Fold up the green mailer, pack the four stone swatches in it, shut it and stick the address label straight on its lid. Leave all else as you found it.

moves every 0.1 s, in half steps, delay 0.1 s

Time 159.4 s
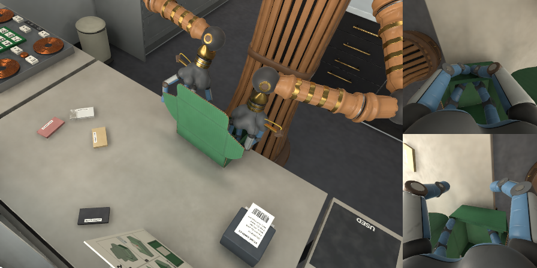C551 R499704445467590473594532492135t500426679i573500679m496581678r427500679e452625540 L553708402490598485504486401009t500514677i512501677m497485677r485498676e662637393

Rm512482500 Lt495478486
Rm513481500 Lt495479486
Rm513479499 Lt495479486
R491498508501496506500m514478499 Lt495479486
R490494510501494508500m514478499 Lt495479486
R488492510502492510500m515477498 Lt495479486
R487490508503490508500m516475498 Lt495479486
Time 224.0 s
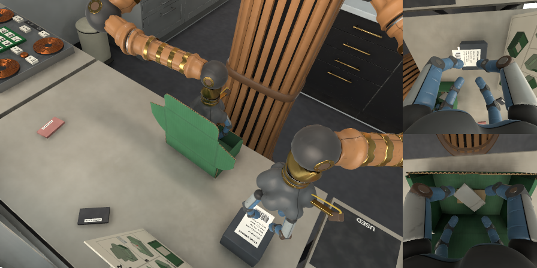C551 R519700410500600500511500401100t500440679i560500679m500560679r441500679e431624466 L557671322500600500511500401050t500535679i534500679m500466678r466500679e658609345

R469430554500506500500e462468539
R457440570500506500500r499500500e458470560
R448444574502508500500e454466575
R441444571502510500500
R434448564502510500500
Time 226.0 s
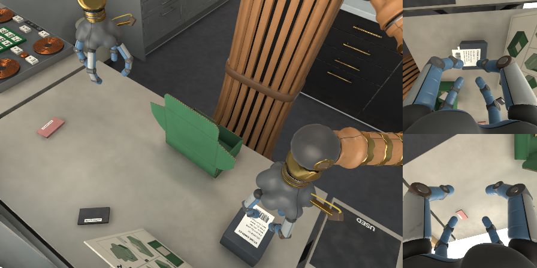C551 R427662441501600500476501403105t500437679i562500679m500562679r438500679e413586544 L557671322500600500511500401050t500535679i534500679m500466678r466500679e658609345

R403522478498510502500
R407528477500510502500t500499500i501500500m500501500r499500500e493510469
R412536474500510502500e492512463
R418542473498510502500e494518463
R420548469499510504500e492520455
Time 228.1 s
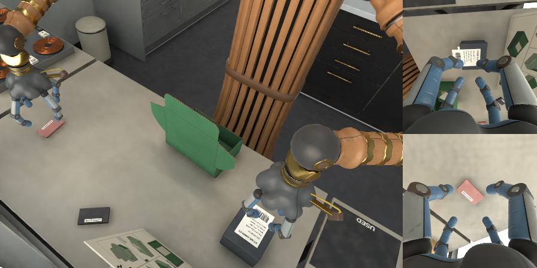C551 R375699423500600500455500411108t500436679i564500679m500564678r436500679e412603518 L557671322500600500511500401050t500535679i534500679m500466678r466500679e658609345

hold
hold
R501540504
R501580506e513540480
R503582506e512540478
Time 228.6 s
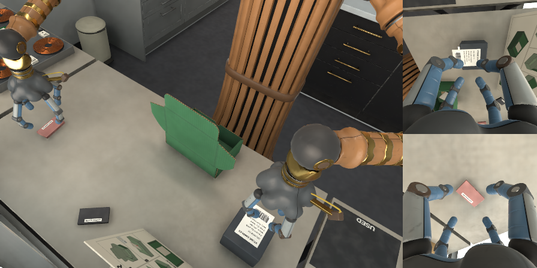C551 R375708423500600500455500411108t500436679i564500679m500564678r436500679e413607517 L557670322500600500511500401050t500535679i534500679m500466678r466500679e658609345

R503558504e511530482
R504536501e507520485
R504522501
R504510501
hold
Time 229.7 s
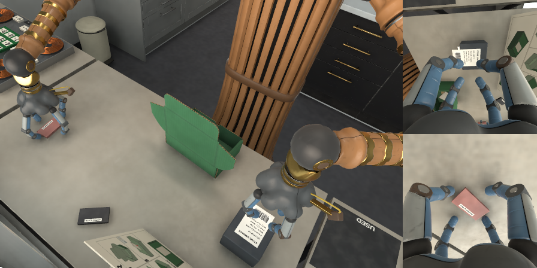C551 R376718424500600500455500411099t500441679i559500679m500559679r441500679e415612515 L557670322500600500511500401050t500535679i534500679m500466678r466500679e658609345

Rt500505500i495500500m500495500r505500500
Rt500505500i495500500m500496500r505500500
Rt500505500i495500500m500501500r505500500
Rt500505500i495500500m500501500r505500500
Rt500505500i495500500r505500500
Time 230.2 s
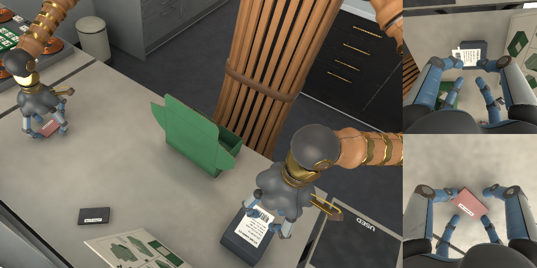C551 R376718423500600500455500411088t500448679i552500679m500556679r448500679e415612515 L557671322500600500511500401050t500535679i534500679m500466678r466500679e658609345

Rt500499500i495500500r505500500
Rt500499500i495500500r505500500
Ri495500500r505500500
Ri495500500r505500500
Ri495500500r505500500
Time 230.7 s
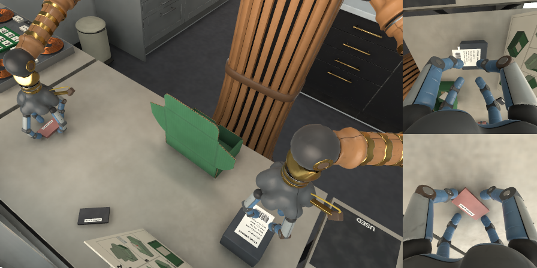C551 R376718423500600500455500411089t500449679i544500679m500557679r456500679e415612515 L557671322500600500511500401050t500535679i534500679m500466678r466500679e658609345

Ri495500500r505500500
Ri495500500r505500500
Ri495500500r505500500
Ri495500500r505500500
Ri495500500r505500500
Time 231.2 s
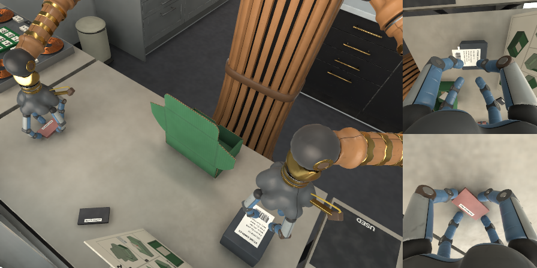C551 R376718424500600500455500411089t500449679i537500679m500557679r463500679e415612515 L557670322500600500511500401050t500535679i534500679m500466678r466500679e658609345

Ri495500500r505500500
Ri495500500r505500500
Ri500500499r505500500
Rr502500500
Rt500503500i494500498m500496500r504500498
R500498502t500506498i489500496m500491498r509500495
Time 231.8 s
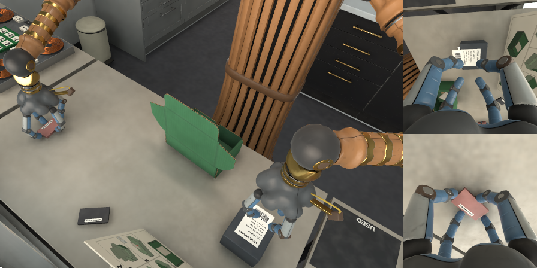C551 R376718424500600500455500411089t500449679i535500679m500557679r468500679e415612515 L557670322500600500511500401050t500535679i534500679m500466678r466500679e658609345

Rt500509497i486500495m500487497r512500494
hold
R503498504t500504499i491500497m500493499r506501498
R503500504500502500500t500501500i494500498m500497500r502501500
Rt500499501i496500499m500498500r503500499
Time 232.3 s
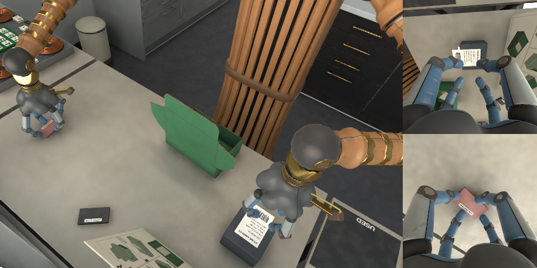C551 R376717424500600500455500411075t500455677i528500677m500550677r473500677e415612515 L557670322500600500511500401050t500535679i534500679m500466678r466500679e658609345

Rt500498500i499500499m500499500r500500499
Rt500493501i513500501m500504501r486500502 L500498502
Rt500486501i527500502m500510501r473500502
Rt500486502i532500502m499512502r467500502
R502504502t500490501m499513502
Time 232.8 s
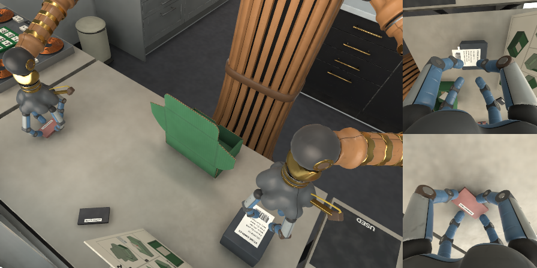C551 R375717424500600500454499411090t500445678i545500679m501554678r456500679e415612515 L557670322500600500511500401050t500535679i534500679m500466678r466500679e658609345

Rm499506501
Rm500502500r496500500
Rm500499500
R502498502
R502502502
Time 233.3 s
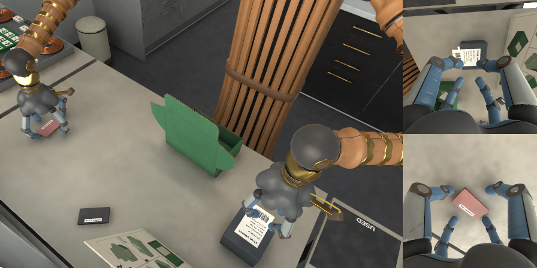C551 R376718424500600500454500411104t500438679i562500679m500562679r438500679e415613515 L557670322500600500511500401050t500535679i534500679m500466678r466500679e658609345

R502504502
hold
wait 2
R500504502t500505500i495500500m500495500r505500500
hold
R500506502t500505500m500495500
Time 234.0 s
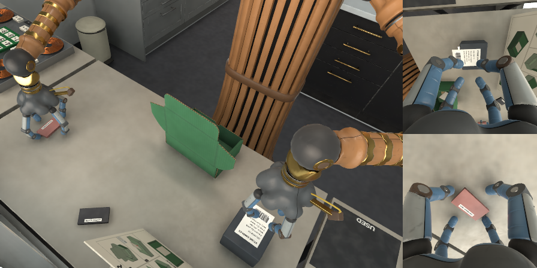C551 R375718424500600500454500411098t500441679i560499679m500559679r440499679e415613515 L557670322500600500511500401050t500535679i534500679m500466678r466500679e658609345

Rt500505500i495501500m500495500r505501500
Rt500505500i495501500m500495500r505501500
Rt500505500m500495500r505501500
Rt500505500i495501500m500495500r505500500
Rt500505500i495501500m500499500r505500500
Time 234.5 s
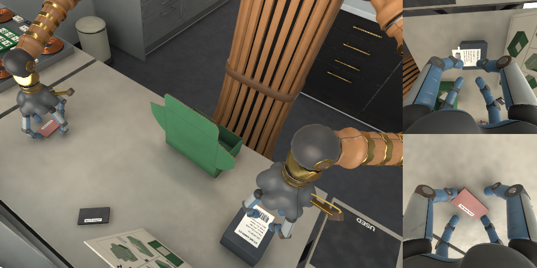C551 R375718423500600500454500411088t500448679i557500679m500556679r445500679e415613515 L557670322500600500511500401050t500535679i534500679m500466678r466500679e658609345

Rt500501500i495500500r505500500
Ri495500500r505500500
Ri495500500m500499500r505500500
Ri495500500r505500500
Ri495500500r505500500
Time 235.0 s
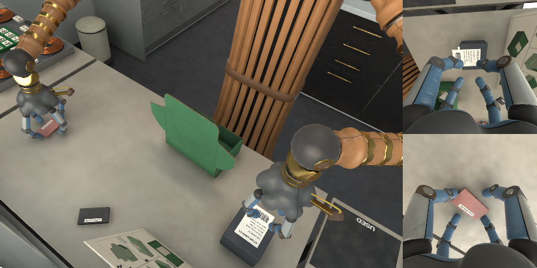C551 R375718424500600500454500411088t500448679i551500679m500556679r452500679e415613514 L557670322500600500511500401050t500535679i534500679m500466678r466500679e658609345

Ri495500500r505500500
Ri495500500r505500500
Ri495500500r505500500
Ri495500500r505500500
Ri495500500r505500500
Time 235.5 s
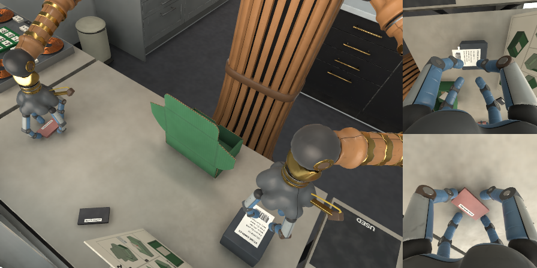C551 R375718424500600500454500411088t500448679i544500679m500556679r459500679e415613514 L557670322500600500511500401050t500535679i534500679m500466678r466500679e658609345

Ri495500500r505500500
Ri495500500r505500500
Ri495500500r505500500
Ri495500500r505500500
Ri495500500r505500500
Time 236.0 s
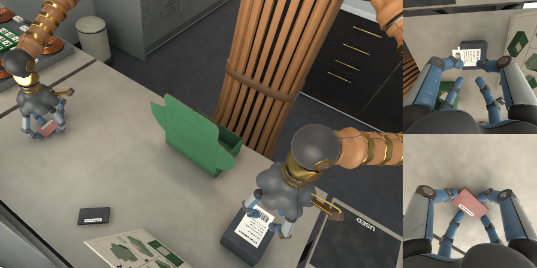C551 R375718424500600500454500411088t500448679i538500679m500556679r466500679e415613514 L557670322500600500511500401050t500535679i534500679m500466678r466500679e658609345

Ri495500500r505500500
Ri495500500r505500500
Rt500502499i498500499m500498499r502500499
Rt500506498i494500497m500493498r506500497
Rt500508498i491500496m500490498r509500496
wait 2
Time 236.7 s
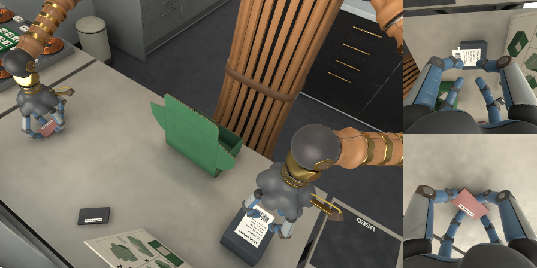C551 R375718424500600500454500411085t500450679i535500678m500555678r470500678e415613514 L557670322500600500511500401050t500535679i534500679m500466678r466500679e658609345

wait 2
R502504502
R502498502
R502492502
R502486502
R502480502
R503478504
R503480504
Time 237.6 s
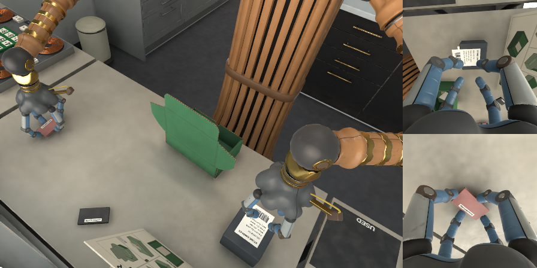C551 R375716424500600500454500411085t500450679i535500678m500555679r470500679e414612516 L557670322500600500511500401050t500535679i534500679m500466678r466500679e658609345

R500484502
R500488500
R502492500
hold
R502496502
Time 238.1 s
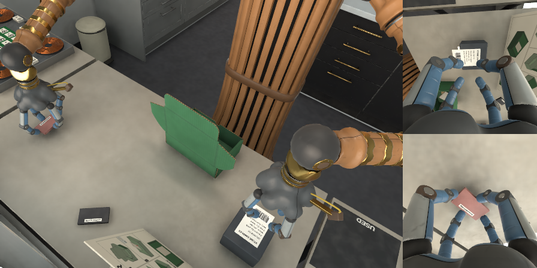C551 R375713424500600500454500411085t500450679i535500678m500555679r470500679e414611516 L557670322500600500511500401050t500535679i534500679m500466678r466500679e658609345

hold
R505494503
R521480505500498500500e497488505
R544464507500494500500e495482519
R569460512500492500500e498484533
R587464520500490500500e501490542
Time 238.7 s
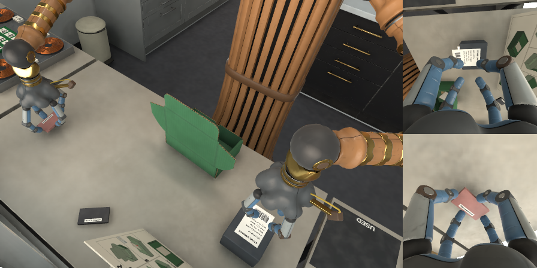C551 R382708425500600500457500410085t500450679i535500678m500555679r470500679e413608522 L557671322500600500511500401050t500535679i534500679m500466678r466500679e658609345

R590466527500488500500e501488540
R591470531500488498500
R594472537502488498500
R596472540502488498500
R596472540502486498500e506492537
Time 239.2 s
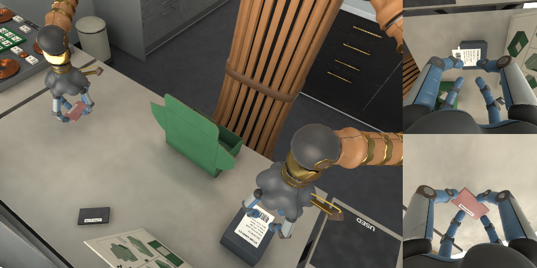C551 R407700433499600499467499406085t500450679i535500678m500555679r470500679e415605537 L557670322500600500511500401050t500535679i534500679m500466678r466500679e658609345

R594470541502486498500e504486534
R592470539502488498500e503486532
R592470539502488498500e504490526
R594472537502488498500e503492518
R597474534502488498500
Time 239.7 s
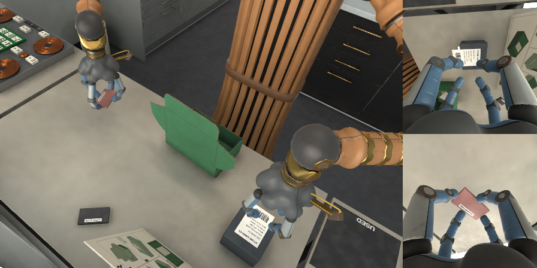C551 R432692444499600499478499402085t500450679i535500678m500555679r470500679e417602546 L557670322500600500511500401050t500535679i534500679m500466678r466500679e658609345

R600476527502488498500
R601480523502488498500
R604484513502486498500
R606488502500486498500
R606492490500488500500
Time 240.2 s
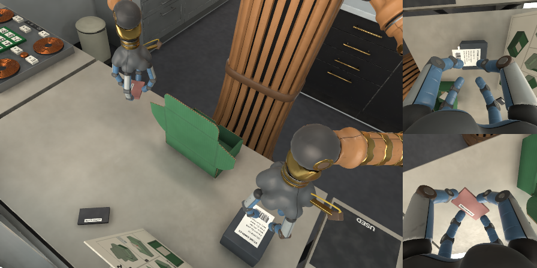C551 R459687449500600499490499400085t500450679i535500678m500555679r470500679e417605543 L557670322500600500511500401050t500535679i534500679m500466678r466500679e658609345

R602494478502490500500
R600500467502490498500e494540392
R598506457500490498500
R590510448500490500500
R585510439500490500500
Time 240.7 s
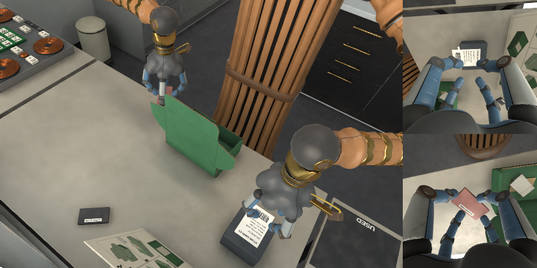C551 R487687441500600500500500400085t500450679i535500678m500555679r470500679e417618514 L557671322500600500511500401050t500535679i534500679m500466678r466500679e658609345

R585512437500492498500
R582516435500492498500
R580516434498492498500
R574514433498494500500e545528395
R564518436498494500500e545520407
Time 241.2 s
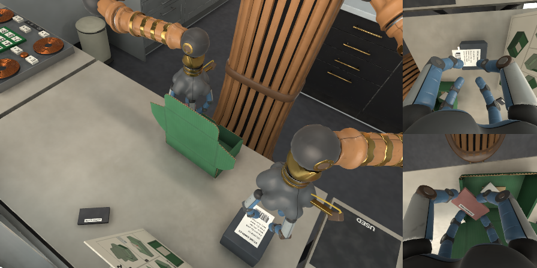C551 R509691422500600501508501400085t500450679i535500678m500555679r470500679e428629481 L557671322500600500511500401050t500535679i534500679m500466678r466500679e658609345

R555524440498494498500e540518428
R537540455t500505499i493500498m501490498e533518456
R520554472
R506556487
R500552498
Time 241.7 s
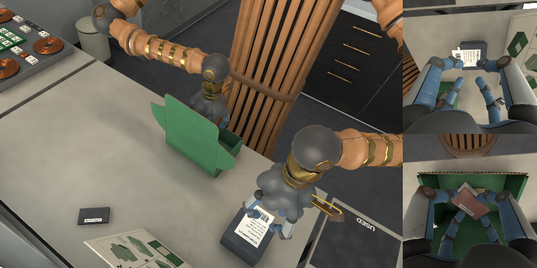C551 R521702409500600501511501401079t500452678i532500678m501551678r473500677e437634470 L557671322500600500511500401050t500535679i534500679m500466678r466500679e658609345

R498542500498498500500t500505499i494500498m499495499r505500498
R498530502i495500499r504500499
R499522504t500502501i501500502m499500502r498500503
R497518505t500501502i502500503m500500502r497500504
R497514505t500502501i501500503r499500503
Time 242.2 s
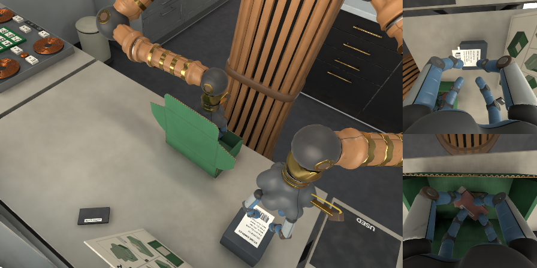C551 R521711408500600500512500401065t500458678i525500676m500543676r479500676e437637472 L557671322500600500511500401050t500535679i534500679m500466678r466500679e658609345

Rt500504501m500500503r500500503
Rt500505500i500500502m500499502r500500502
Rt500505500i499500502m500498502r501500502
Rt500506500i498501502m500497501r502500502
Rt500505500i497501501m500497501r503501501
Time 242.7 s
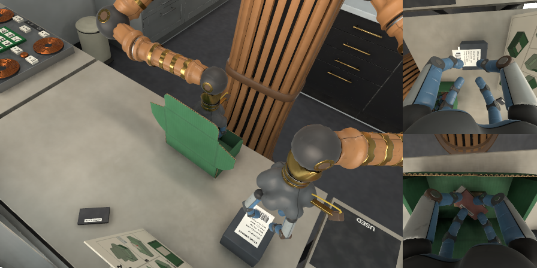C551 R521710408500600499512499401058t500464679i524499678m500541678r480499678e437637472 L557671322500600500511500401050t500535679i534500679m500466678r466500679e658609345

R497516507t500500499i512501501m500494501r486501501
R497496507t500498499i517501500m500495500r477501500
R493470509t500502499i515501500m500490500r478501500
R487436518t500497500i510500500m499499500r486500500e480474499
R477418534i502500500m499503500r497500500e468464512
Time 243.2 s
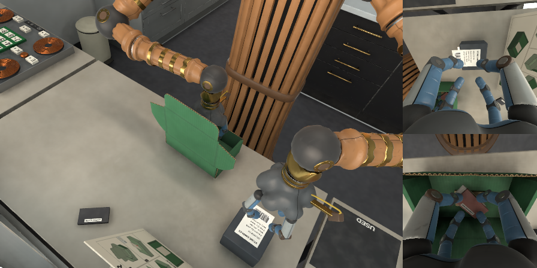C551 R520706409500600500512500401050t500465679i538500678m500534679r461500678e435634472 L557671322500600500511500401050t500535679i534500679m500466678r466500679e658609345

R462432549t500491501i506500501m500511500r495500501e462466537
R448454562t500497500i501500500m500505499r500500501e456468562
R433474572t500493500i506500500m500508500r495500500e452466585
R425488582t500498500i502500500m500502500r499500500e451464606
R421494585502502500500t500493500i506500500m500507500r494500500e455458617
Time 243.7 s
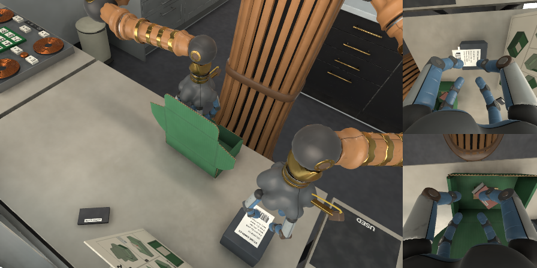C551 R506692424500600499512499401067t500456679i543500679m500543679r457500679e423625492 L557670322500600500511500401050t500535679i534500679m500466678r466500679e658609345

R421494583t500498500i502500500m500503500r497500500
R418496575t500495500i506500500m500506500r494500500
R412500566t500498500i503500500m500502500r498500500
R406502557t500495500i505500500m500505500r495500500
R403502547t500498500i502500500m500502500r498500500
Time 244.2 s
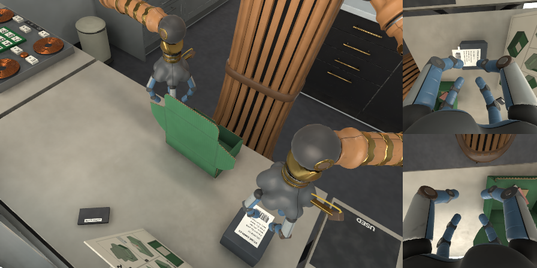C551 R483692444500600500511499401078t500451679i549500679m500549679r451500679e415610527 L557670322500600500511500401050t500535679i534500679m500466678r466500679e658609345

R400504533t500495500i505500500m500505500r495500500
R403506517t500498500i502500500m500502500r498500500
R407504490t500495500i505500500m500505500r495500500e493460519
R409504467t500498500i502500500m500502500r498500500
R420508445t500495500i505500500m500505500r495500500
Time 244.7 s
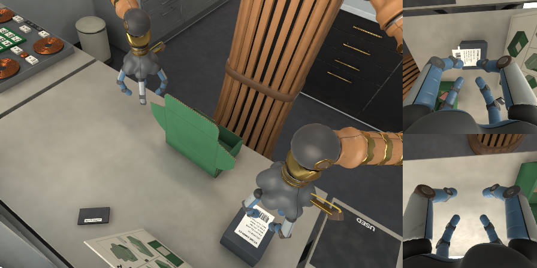C551 R456693448501600500511500401090t500445679i555500679m500554679r446500679e414598540 L557670322500600500511500401050t500535679i534500679m500466678r466500679e658609345

R431510429t500498500i502500500m500502500r498500500
R443508418498502502500t500496500i505500500m500505500r495500500
R457504412t500498500i502500500m500503500r498500500e488506419
R470500406t500496500i505500500m500505500r495500500e488502407
R477498400t500498500i502500500m500502500r498500500
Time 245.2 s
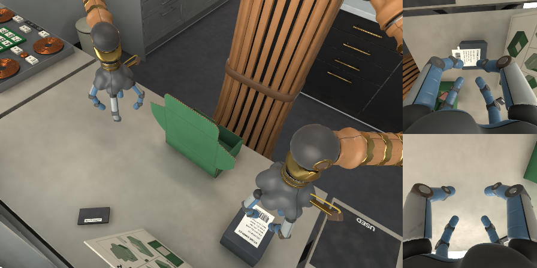C551 R439695426501600500510500401099t500440679i559500679m500559679r441500679e411599520 L557670322500600500511500401050t500535679i534500679m500466678r466500679e658609345

R482502396t500496500i504500500m500504500r495500500
R486502393t500498500m500502500r498500500
R494504393t500497500i504500500m500504500r496500500e510508393
R498504393r498500500e516506390
R497504391m500502500e522506391
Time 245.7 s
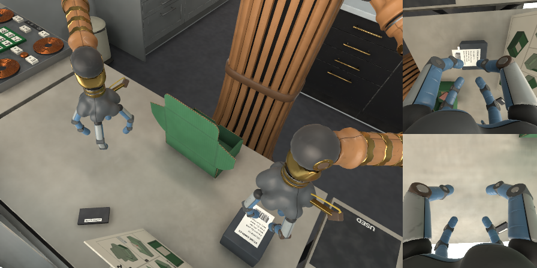C551 R435696396501600501510501401108t500436679i564500679m500564679r436500679e412602492 L557670322500600500511500401050t500535679i534500679m500466678r466500679e658609345

R499504389e528506390
R501504390e534504391
R506502391
R507502389
R508506391
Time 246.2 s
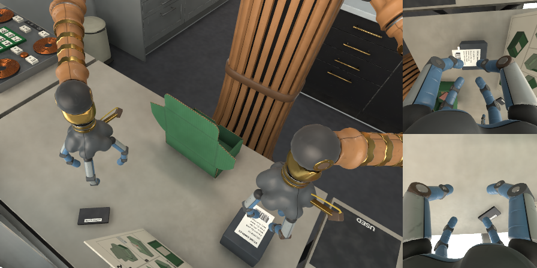C551 R435698365501600501510501401109t500435679i565500679m500565679r436500679e423603463 L557671322500600500511500401050t500535679i534500679m500466678r466500679e658609345

R507506397e563500392
R504506406e566496399
R501502425
R501500449
R500498476
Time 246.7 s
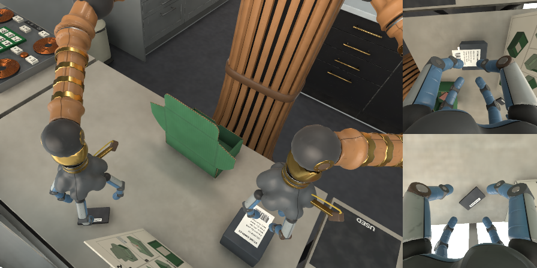C551 R437699339501600501510501401109t500435679i565500679m500565679r436500679e438602440 L557671322500600500511500401050t500535679i534500679m500466678r466500679e658609345

hold
hold
hold
hold
hold
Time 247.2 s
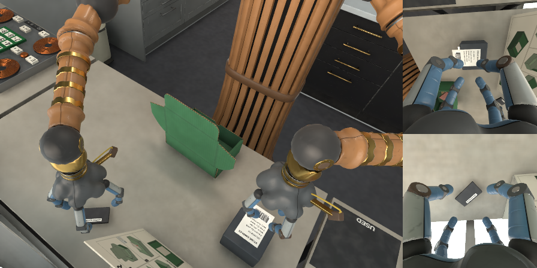C551 R437699337500600500510500401109t500435679i565500679m500565679r436500679e438602439 L557670322500600500511500401050t500535679i534500679m500466678r466500679e658609345

R498498502
R497498505
hold
hold
hold
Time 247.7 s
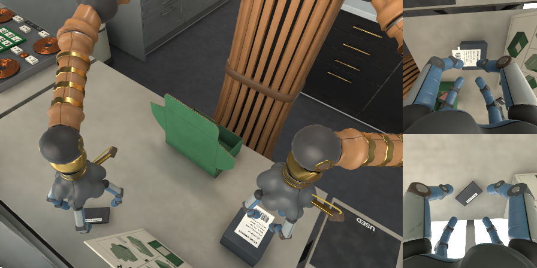C551 R436699337500600500510500401109t500435679i565500679m500565679r436500679e438602439 L557671322500600500511500401050t500535679i534500679m500466678r466500679e658609345

hold
R495534505t500502500i498500500m500498500r502500500
R491566506t500505499i493500499m500493499r507500499
R491572506t500501500i498500500m500498500r502500500
R493560505t500504499i494500499m500494499r506500499
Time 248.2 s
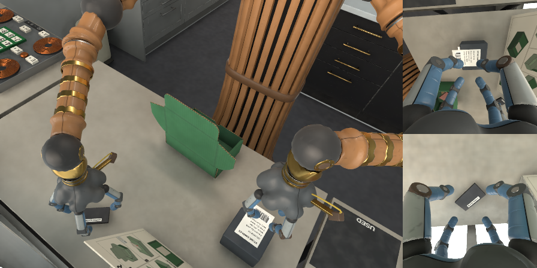C551 R435710337500600500510500401102t500439678i561500678m500561678r440500679e443608438 L557671322500600500511500401050t500535679i534500679m500466678r466500679e658609345

R497542505t500499500i502500500m500502500r498500500e527518481
R501526504
R498516502
R501516504t500502500i498500500m500497500r503500500
R501510506t500504500i496500500r505500500
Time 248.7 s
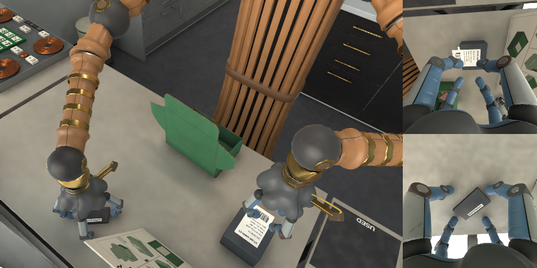C551 R434718337500600500510500400103t500438678i562500678m500561678r439500678e446611436 L557670322500600500511500401050t500535679i534500679m500466678r466500679e658609345

R501508506i496500501m500496501
Rt500504500m500496500
Rt500504500m500496500r505500500
Rt500504500i495500500m500495500
Rt500504500m500495500r504500500
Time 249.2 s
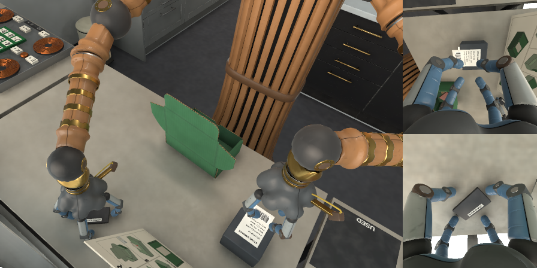C551 R434718337500600500510500400091t500445678i562500679m500555679r442500679e446612436 L557671322500600500511500401050t500535679i534500679m500466678r466500679e658609345

Rt500504500m500496500r504500500
Rt500504500m500495500
Rt500504500m500496500r505500500
Rt500504500m500496500
Rt500504500i499500500m500496500r499500500
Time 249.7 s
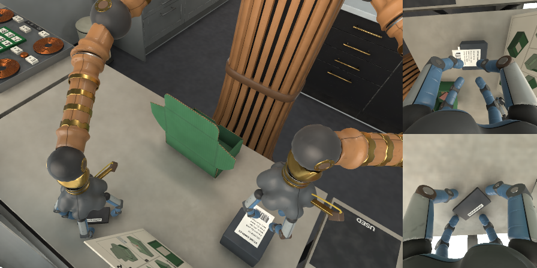C551 R434718337500600500510500400076t500452678i562500679m500548679r443500678e446612436 L557671322500600500511500401050t500535679i534500679m500466678r466500679e658609345

Rt500504500i499500500m500496500r499500500
Rt500504500i499500500m500496500
Rt500504500i500500501m500496500
Rt500504500m500496500
Rt500504500m500496500
Rt500504500m500496500
Rt500504500m500496500
Rt500504500m500496500
Rt500504500m500496500
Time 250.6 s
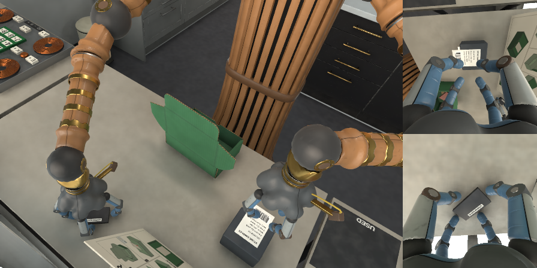C551 R434718337501600500510500400061t500460679i562500679m500540679r443500678e447612435 L557671322500600500511500401050t500535679i534500679m500466678r466500679e658609345

Rt500504500m500496500
Rt500505500m500496500
Rt500505500m500496500
Rt500505500m500495500
Rt500505500m500501500
